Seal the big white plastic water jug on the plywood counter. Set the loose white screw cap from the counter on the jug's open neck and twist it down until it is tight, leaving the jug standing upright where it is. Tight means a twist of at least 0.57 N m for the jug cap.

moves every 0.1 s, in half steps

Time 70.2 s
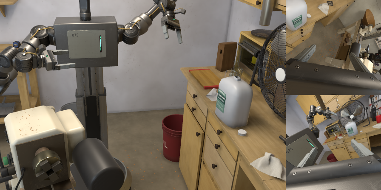C527 R415632606588507547544524414110e318668607 L544622652516573434432460439110e546580759

L500500500500500500460
R496492501496500501500 L513496485502496498460
R491480504491500504500 L535490462503490495460
R485466505485500507500 L560486438505486495464
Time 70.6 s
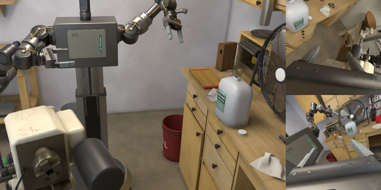C527 R414630607588510546544521413110e317666607 L548621648520574436434462436080e546576755

R479458507480500510500 L577490422507482492500
R477450507476500511500 L590494415506478491500
R475448507476500511500e472408483 L595500418506476491500
R473446510476500511500e467406491 L598502422506474491500
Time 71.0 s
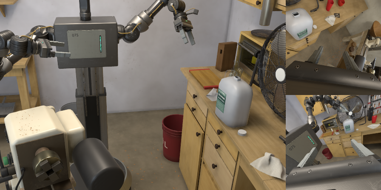C527 R410620608587524544542511410110e314652603 L565620632533576443442469425066e548566736

R473444510476500511500e469400496 L598506424508474488500e512472383
R473444510474500512500e471400500 L598510424507474486500e515484378
R475446507474500514500e470394504 L601516425508474488500
R475446507476500513500e470396513 L603522427508472488500e508500376
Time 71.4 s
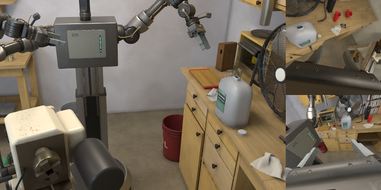C527 R405610610584538538542499409110e307633603 L584623617547576455454477414066e550562712

R475446507476500511500e473400518 L602524431507470486500e506508374
R473446508476500511500e476400523 L601528436509470486500e503516371
R473446508476500511500e480402529 L602532439509468486500e505534368
R473444508476500511500e483400534 L603536445511466483500e506552366
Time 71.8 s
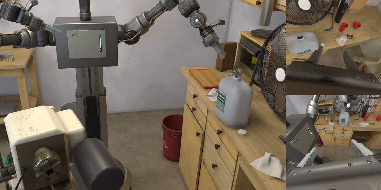C527 R399599611581550531542488410110e303613607 L604628605561574471471487405066e551565687

R475446505474500512500e486402538 L602544452511464483500e503568362
R477446505474500512500e489404543 L598552461511462483500e493574362
R475444507476500511500e492404547 L592558472511462483500
R477450507478500511500e494414548 L574554484511466483500
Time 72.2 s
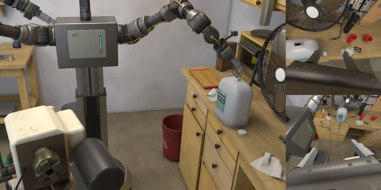C527 R395589612576561522544476413110e300595616 L623639598573568493494496400066e550578661

R479458507482500510500e496426546 L554546497509470486500
R485472505487500507500e497450535 L531528502506480491500
R491486504 L513512503
hold
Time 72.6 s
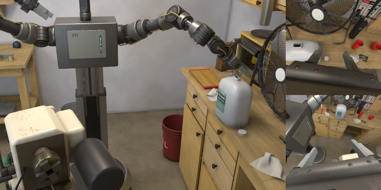C527 R392584613574565518545472415110e299584622 L628644598576565504506500400066e546589647

R498498502 L500498500500500498500
hold
hold
hold
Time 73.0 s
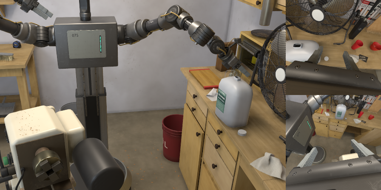C527 R392584613574565518545472415110e299584622 L628644597577564504506500400066e546589647

hold
R500502502 L498500502
R500508502e500508500 L498506502e500506500
R500516500e500516500 L500516500e500516500
R500526498e500526500 L500526500e500528500
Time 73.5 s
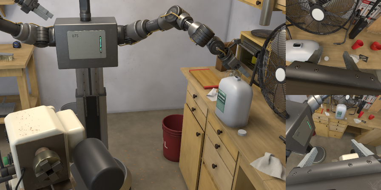C527 R392585613574565518545472415110e299586622 L628645598577564504506500400066e546591647

R500534498e500534500 L500534498e500536500
R500544500e500544500 L500544500e500544500
R500550502e498550498 L500550500e500548500
R500558502e495556497 L500558502e502552500
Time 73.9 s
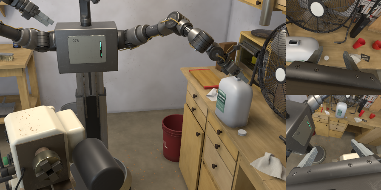C527 R392594613574565518545472415110e299594622 L628654598577564504506500400066e547598647

R498558500e495556497 L500558500e502552500
R498552498e498552498 L500552500e502550500
R500546500e500546500 L500546500e500546500
R500546500e500544500 L500544502e500546500
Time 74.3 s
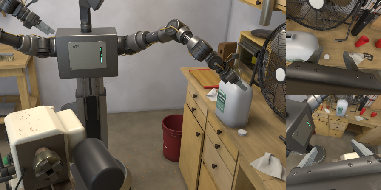C527 R392604613574565518545472415110e299604622 L628664597577564504506500400066e547608647

R500546502e500546500 L500546502e500546500
R500544502e500544500 L500544500e500546500
R500542500e502544500 L500542500e500544500
R500544500e500544500 L500544500e500544500
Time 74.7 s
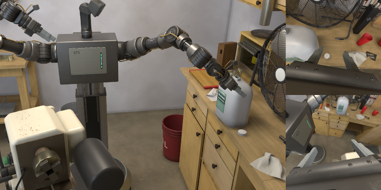C527 R392613613574565518545472415110e299613622 L628673598577564504506500400066e547617647

R500546500e500546500 L500546500e500544500
R500546500e500546500 L500546500e500546500
R500544500e500544500 L498542500e500544500
R500542500e500544500 L498542502e500544500
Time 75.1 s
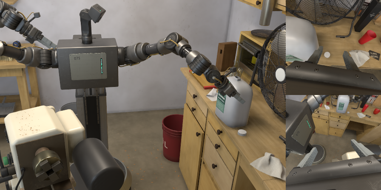C527 R392622613574565518545472415110e299622622 L628682597577564504506500400066e547626647

R500542500e500542502 L500542502e500544500
R498546502e500546500 L500546500e500548500
R500546502e500546500 L500546500e500548500
R500548500e500548500 L500548500e500548500
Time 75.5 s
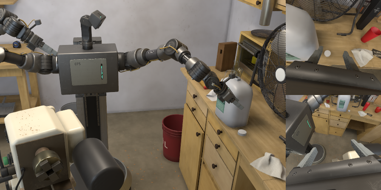C527 R392630613574565518545472415110e299630622 L628690598577564504506500400066e547634647

R500548500e500548500 L500548500e500548500
R500548500e500548500 L500548500e500548500
R500548500e500548500 L500548500e500548500
R500546500e500546500 L500546500e500546500
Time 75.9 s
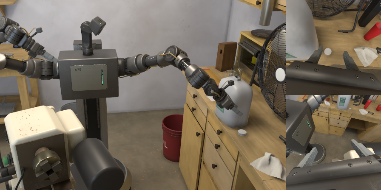C527 R392640613574565518545472415110e299640622 L628700598577564504506500400066e547644647

R498544500e500546500 L500544500e500544500
R498542500e500544500 L500542500e500544500
R500544500e500544500 L500542500e500544500
R500542500e500542500 L500542500e500542500
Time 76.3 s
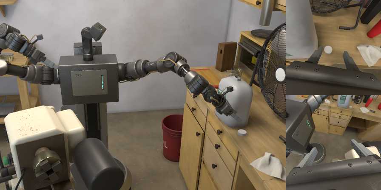C527 R392648613574565518545472415110e299648622 L628708597577564504506500400066e547652647

R500542502e502542500 L500542500e500542500
R500542500e502542500 L500542500e500542500
R500542500e500542500 L498542502e500542500
R500538500e502538502 L498538500e498540500
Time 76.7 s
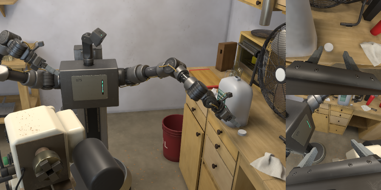C527 R392657613574565518545472415110e299656622 L628717598577564504506500400066e547661647

R500530500e505534503 L500530500e496540501
R500522502e505524503 L500522500e498530498
R500514500e502514502 L500512502e498516500
R498506502
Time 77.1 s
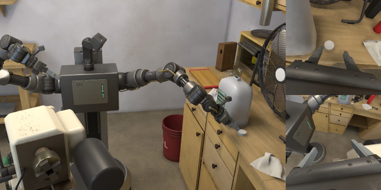C527 R392661613574565518545472415110e299661622 L628721598577564504506500400066e546666647

hold
hold
R500500500
hold
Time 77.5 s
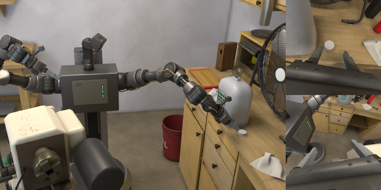C527 R392661613574565518545472415110e299662623 L628721598577564504506500400066e546666647

L504504501500500500496
L528518508
L557538517
L565556519
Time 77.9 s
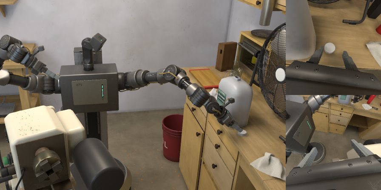C527 R392661613574565518545472415110e299662623 L635726600577564505506500400062e548670647

L556560515
L535550509
L518534506
L507518503
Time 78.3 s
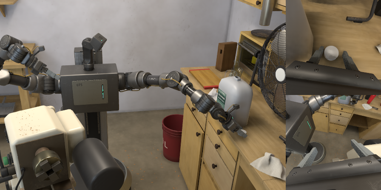C527 R392661613574565518545472415110e299662622 L641735601577564505506500400062e551678646

hold
hold
L500500500500500500460
L500500500500500500460
L500500500500500500460
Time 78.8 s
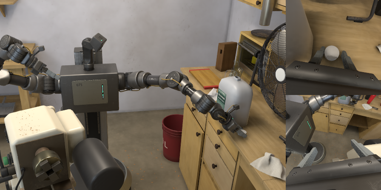C527 R392661613574565518545472415110e299662623 L641735601577564504506500400048e552679646

L500500500500500500460
L500502500500500500490
L500502500500500500490
L500500500500500500490
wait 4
R500498500
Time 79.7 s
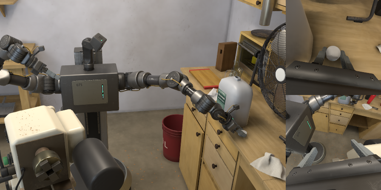C527 R392661613574565518545472415110e299662622 L642735601577564504506500400044e552679646

R500492500e500492498 L500494500e502494500
R500484500e500484498 L500484500e502484500
R500474500e500472498 L500472502e500472500
R498464500e500464500 L500462502e500464500
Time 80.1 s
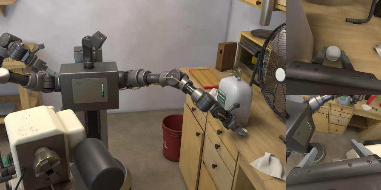C527 R392658613574565518545472415110e299659622 L642732601577564504506500400044e552676646

R500452500e500454502 L498452500e500456500
R500444502e503446503 L498444500e498452500
R500446502e505448503 L500446500e498452498
R500452500e502454500 L500450500e498456498
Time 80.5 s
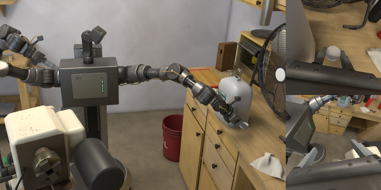C527 R392647613574565518545472415110e300649623 L642721601577564504506500400044e552667646

R500458500e500456498 L500456500e500458498
R500456498e500454500 L500456500e500456500
R500458500e500456500 L500458502e500456500
R500458500e500458500 L500458502e500458500
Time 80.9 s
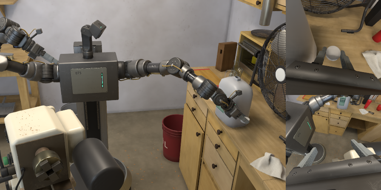C527 R392639613574565518545472415110e300640623 L642713601577564504506500400044e552659646

R500460502e500460498 L500458500e500458500
R500460500e498460498 L500460500e500460500
R500456500e500456500 L498456500e500456500
R500458500e500458500 L498458500e500458500
